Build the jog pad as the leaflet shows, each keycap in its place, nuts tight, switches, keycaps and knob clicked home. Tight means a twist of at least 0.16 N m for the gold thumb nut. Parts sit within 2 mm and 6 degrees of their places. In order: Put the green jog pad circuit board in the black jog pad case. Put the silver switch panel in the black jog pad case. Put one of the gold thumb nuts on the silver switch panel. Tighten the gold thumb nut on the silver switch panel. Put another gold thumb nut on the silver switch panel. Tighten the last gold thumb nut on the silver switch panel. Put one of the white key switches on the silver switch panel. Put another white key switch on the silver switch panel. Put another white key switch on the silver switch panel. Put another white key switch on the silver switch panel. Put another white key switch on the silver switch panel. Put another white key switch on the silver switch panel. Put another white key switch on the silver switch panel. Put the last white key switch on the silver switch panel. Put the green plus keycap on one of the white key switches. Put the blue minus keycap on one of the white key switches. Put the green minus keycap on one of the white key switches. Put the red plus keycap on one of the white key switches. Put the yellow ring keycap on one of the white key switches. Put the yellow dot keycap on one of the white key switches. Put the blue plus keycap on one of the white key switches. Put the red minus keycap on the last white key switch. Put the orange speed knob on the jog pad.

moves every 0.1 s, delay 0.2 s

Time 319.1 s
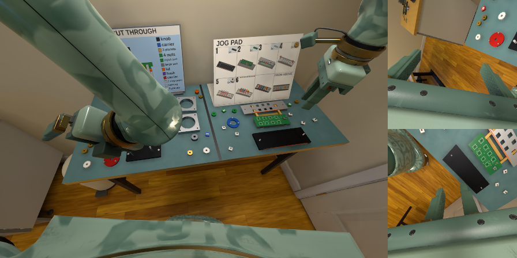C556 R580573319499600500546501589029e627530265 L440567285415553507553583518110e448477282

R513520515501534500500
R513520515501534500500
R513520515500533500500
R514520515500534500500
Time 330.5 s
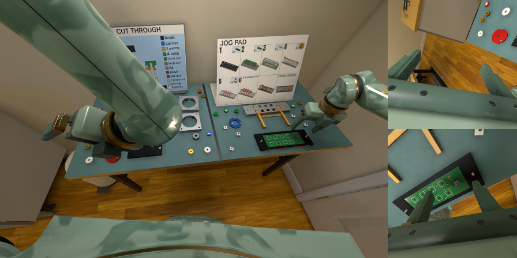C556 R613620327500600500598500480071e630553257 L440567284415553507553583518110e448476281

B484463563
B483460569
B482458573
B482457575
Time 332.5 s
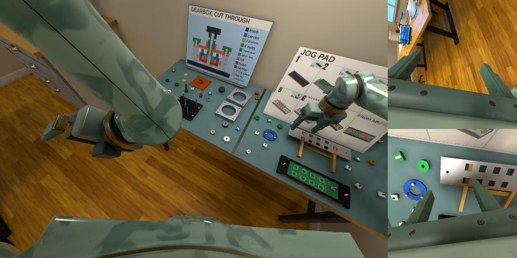C556 R613620327500600500598500479071e630553257 L440567285415553507553583518110e448476282

R506499499500475500500
R507499499501470499500
R507499500501468499500
R507499499500467500500
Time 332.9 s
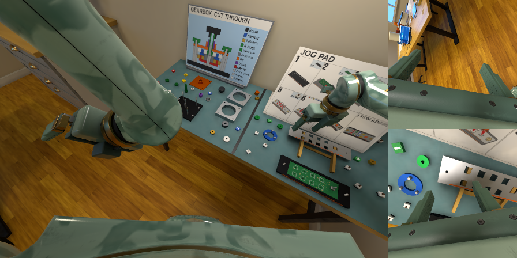C556 R615620327500600500600500501071e630552257 L440567284415553507553583518110e448476282

R508499499500467500500
R508499499501467499500
R507499500501467499500
R507499500500468500500
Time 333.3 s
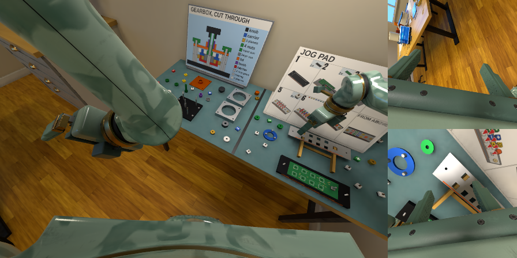C556 R618620327500600500588500548071e630550257 L440567284415553507553583518110e448476282

R506499500500475500500
R504499499500483500500
R502500499500491500500
hold
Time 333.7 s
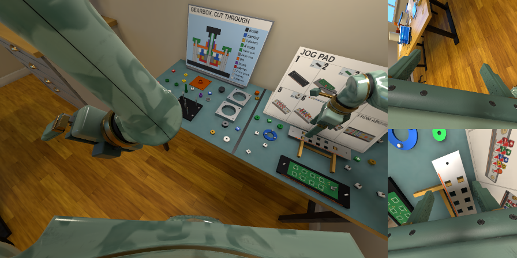C556 R621620327500600500559500581071e631549256 L440567284415553507553583518110e448476282

hold
hold
R500506500
R501514500500499499500
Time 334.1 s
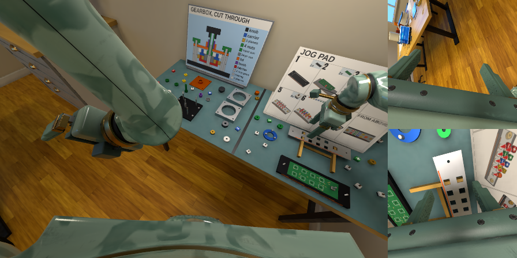C556 R621620327500600500552500585071e631549256 L440567284415553507553583518110e448476282

R501518500
R501517501
R501516500
R500515500
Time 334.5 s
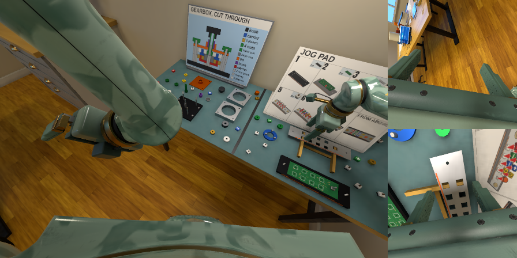C556 R622626327500600500552500586071e630551257 L440567284415553507553583518110e448476282

R500513500
R500509499
R500504499
hold
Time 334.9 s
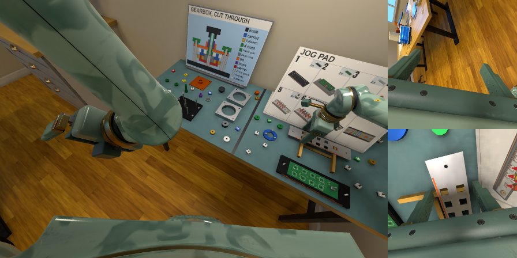C556 R622632327501600500552500586071e629554258 L440567284415553507553583518110e448476282

hold
R500501500500500500460
R500501500500500500460
R500501500501500500460
hold
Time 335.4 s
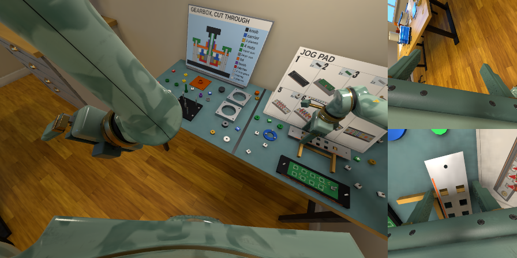C556 R622632327500600500552500586072e628554259 L440567285415553507553583518110e448477282

R500501500501500500460
R499501500501500500490
R499499500501500500490
R499487500501500500490
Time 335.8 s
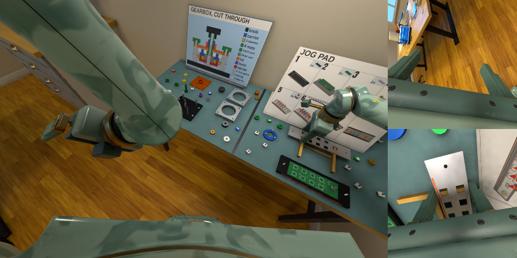C556 R622632327500600500552500586058e628554259 L440567285415553507553583518110e448477282

R499473497
R492470484
R483476470
R477486460499501500500
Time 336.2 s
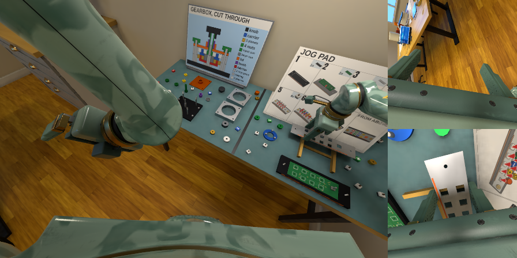C556 R621625326500600501552499586058e630552257 L440567284415553507553583518110e448476281

R474493455
R472499452
R471501452499501501500
R471505451
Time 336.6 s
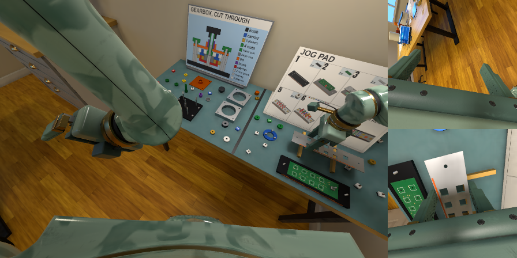C556 R612620310501600501553499585058e635547245 L440567284415553507553583518110e448476282

R474508454499501500500
R481513466
R488515480
R494510491
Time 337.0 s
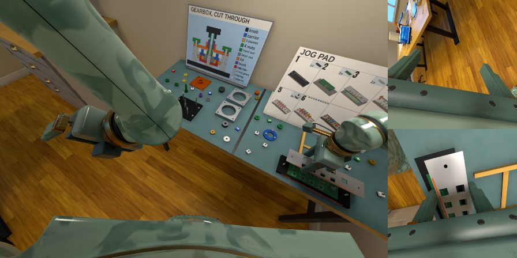C556 R601623291501600501554499584058e638543234 L440567285415553507553583518110e448477282

hold
hold
hold
hold
hold
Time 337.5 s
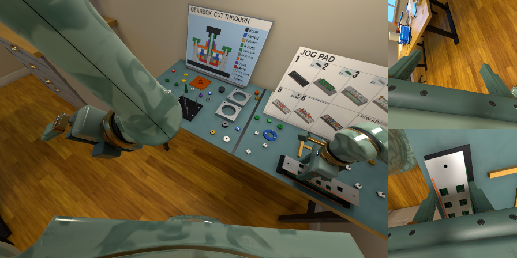C556 R598626287500600501554499584058e638543233 L440567285415553507553583518110e448476282

R500500500
R500500501
hold
R500499500
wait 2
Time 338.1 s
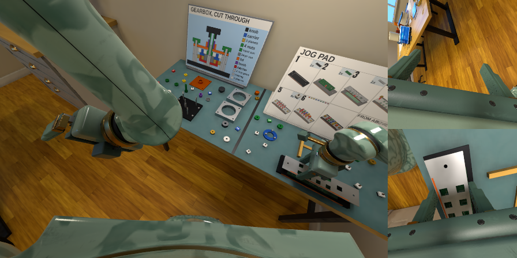C556 R598626287500600501554499584058e638543233 L440567284415553507553583518110e448476282

R499499502500500501500
R499500504
R499502503500499501500
R499504501
R500505500
R500505499
